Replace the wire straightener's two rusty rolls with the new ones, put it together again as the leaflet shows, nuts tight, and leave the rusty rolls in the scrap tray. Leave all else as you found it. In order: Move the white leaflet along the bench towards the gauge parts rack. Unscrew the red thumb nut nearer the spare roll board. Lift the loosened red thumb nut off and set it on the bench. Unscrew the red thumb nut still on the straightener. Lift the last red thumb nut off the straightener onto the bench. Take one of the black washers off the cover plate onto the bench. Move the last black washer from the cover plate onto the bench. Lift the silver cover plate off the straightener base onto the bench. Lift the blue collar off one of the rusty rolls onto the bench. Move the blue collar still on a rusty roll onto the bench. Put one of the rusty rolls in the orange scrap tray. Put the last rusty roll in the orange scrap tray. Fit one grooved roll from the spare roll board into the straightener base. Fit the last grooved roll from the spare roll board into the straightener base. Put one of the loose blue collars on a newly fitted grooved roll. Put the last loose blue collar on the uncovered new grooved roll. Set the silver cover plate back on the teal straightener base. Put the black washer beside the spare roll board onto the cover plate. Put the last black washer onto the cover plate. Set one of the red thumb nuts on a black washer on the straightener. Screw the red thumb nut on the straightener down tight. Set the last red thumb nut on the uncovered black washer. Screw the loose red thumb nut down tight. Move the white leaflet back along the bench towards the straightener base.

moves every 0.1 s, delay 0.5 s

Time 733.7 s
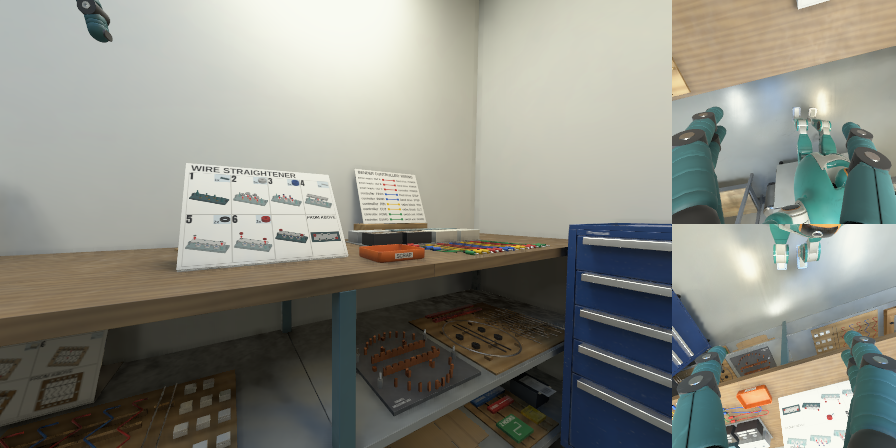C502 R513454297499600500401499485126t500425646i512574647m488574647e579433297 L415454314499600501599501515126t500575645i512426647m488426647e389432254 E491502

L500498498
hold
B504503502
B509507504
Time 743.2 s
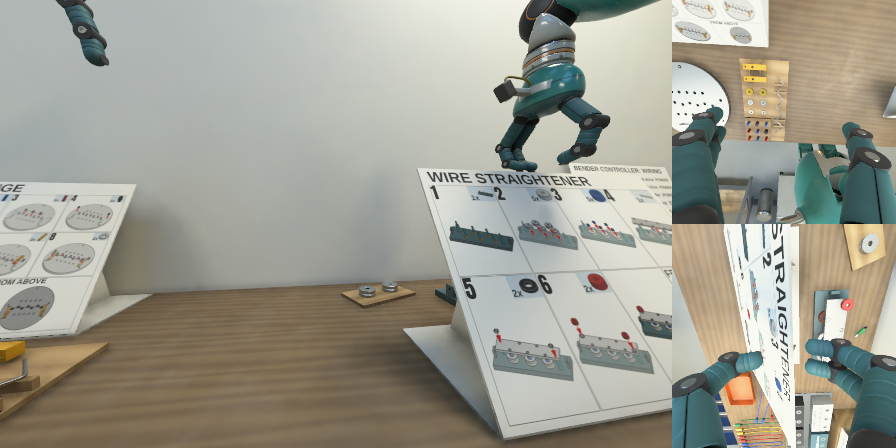C502 R581489343500600501485499599041t500471630i512528630m488528630e613445276 L415459313499600500599501515126t500575645i512426647m488426647e392436251 E491502

hold
hold
Rt500505500i500495500m500495500
hold
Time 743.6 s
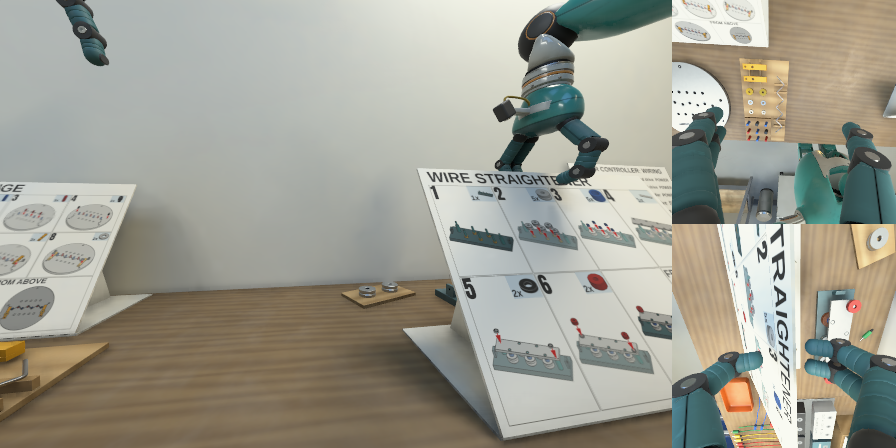C502 R581494342500600501485499599041t500471630i512528630m488528630e614447275 L415459313499600500599501515126t500575645i512426647m488426647e392436251 E491502

Ri500495500m500495500
Rt500503500i500495500m500495500
Ri500495500m500495500
Rt500503500i500495500m500495500
Rt500503500i500495500m500495500
Rt500504500i500495500m500495500
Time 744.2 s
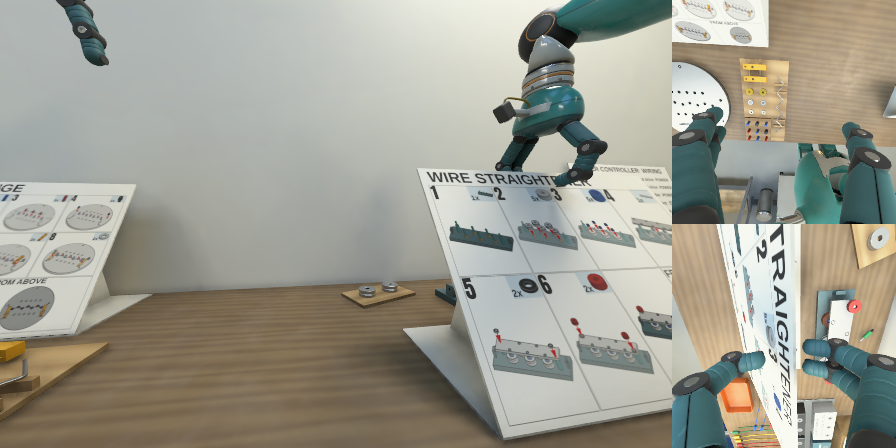C502 R581494343500600501485499599033t500475630i512524630m488524630e614447275 L415459313499600500599501515126t500575645i512426647m488426647e392436251 E491502

Rt500504500i500495500m500495500
Rt500504499i500495500m500495500
Rt500504499i500495500m500495500
Rt500504500i500495500m500495500
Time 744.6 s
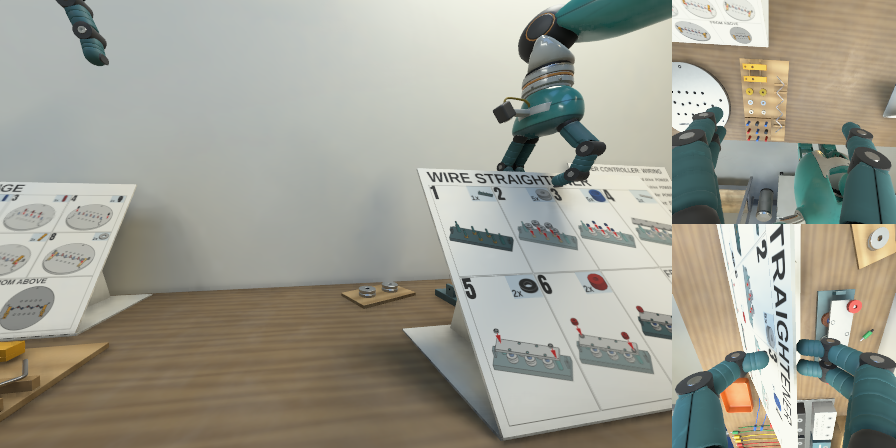C502 R581494343500600501485499599023t500478630i512518630m488518630e614447275 L415459313499600500599501515126t500575645i512426647m488426647e392436251 E491502

Rt500504500i500495500m500495500
Rt500504500i500495500m500495500
Rt500505500i500495500m500498500
Rt500500499i500499500
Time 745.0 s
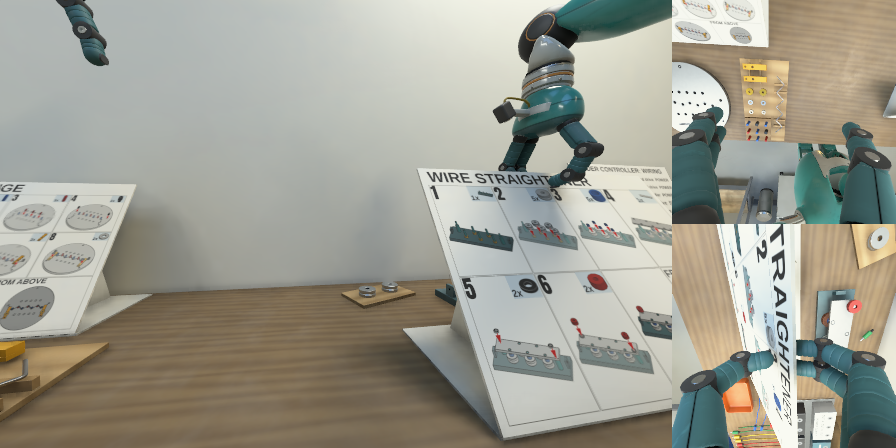C502 R581494343500600501485499599013t500482629i512513630m488513630e614447275 L415459313499600500599501515126t500575645i512426647m488426647e392436251 E491502

Rt500502498i500498498m500497498
Rt500504496i500496496m500495496
Rt500506496i500495496m500495496
Rt500506497m500495497
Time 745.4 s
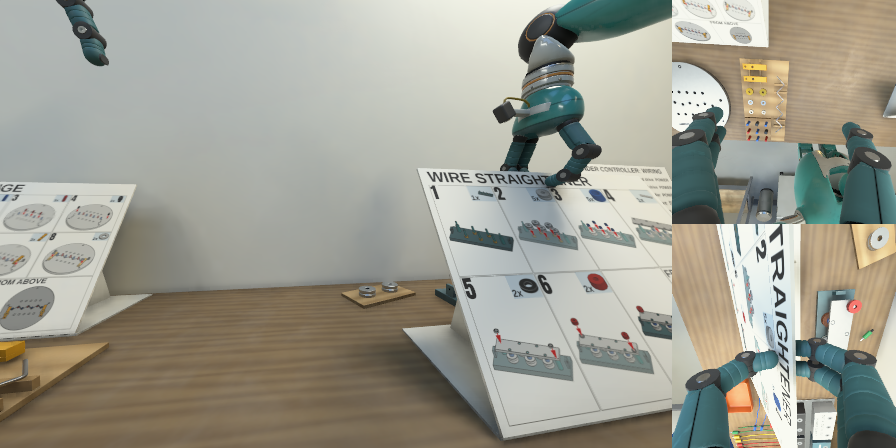C502 R581494343500600501485499599004t500487630i512508632m488508631e614447275 L415459313499600500599501515126t500575645i512426647m488426647e392436251 E491502

Ri500495497
hold
hold
R501496493
R502492484
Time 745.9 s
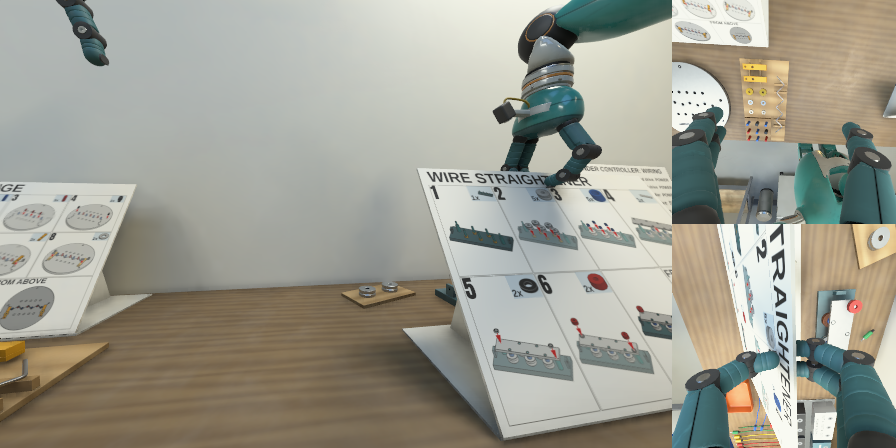C502 R581494342500600501485499599003t500487629i512507630m488507630e614447276 L415459313499600500599501515126t500575645i512426647m488426647e392436251 E491502

R504487474
R505485467
R506486464 L500500500
R506487464
R505485467
R503481474t500505498i500495498m500495498
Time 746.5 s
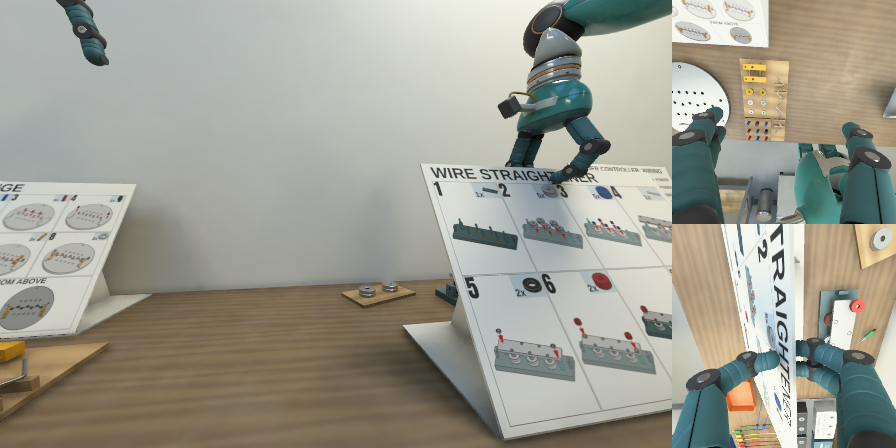C502 R582492338500600501485499599003t500487629i512507630m488507630e618446271 L415459313499600500599501515126t500575645i512426647m488426647e392436251 E491502

R502481485t500505498e502495491
R500484495
R500491499t500506497i500495497m500495498
hold
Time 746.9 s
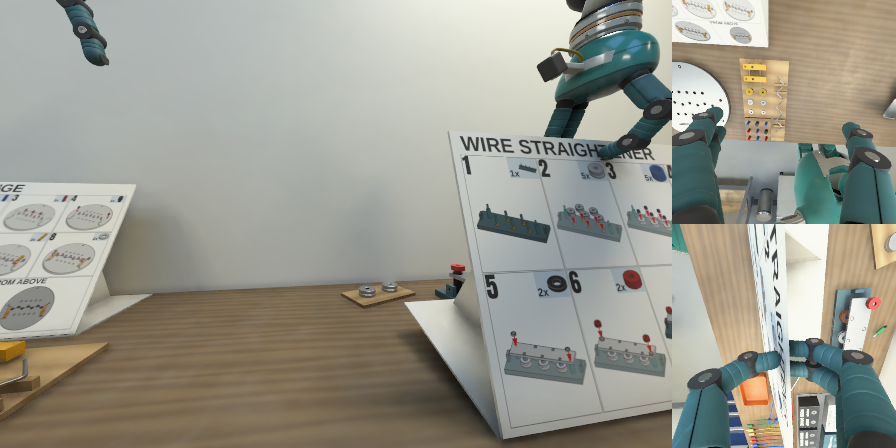C502 R585486323500600501485499599000t500489628i512506630m488506630e625447261 L415459313499600500599501515126t500575645i512426647m488426647e392436251 E491502

R500499500
hold
hold
R491499499
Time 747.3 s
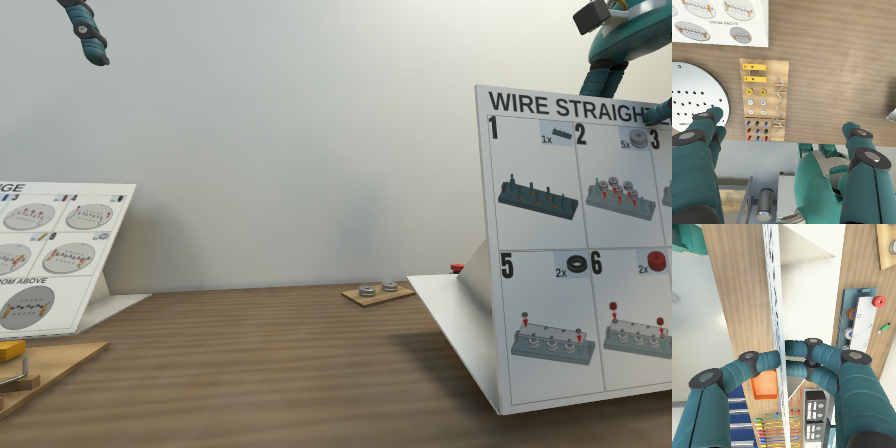C502 R585479317500600501485499599000t500489629i512505630m488505630e626445258 L415459313499600500599501515126t500575645i512426647m488426647e392435251 E491502

R480499497
R467499495
R459499494
R455499493
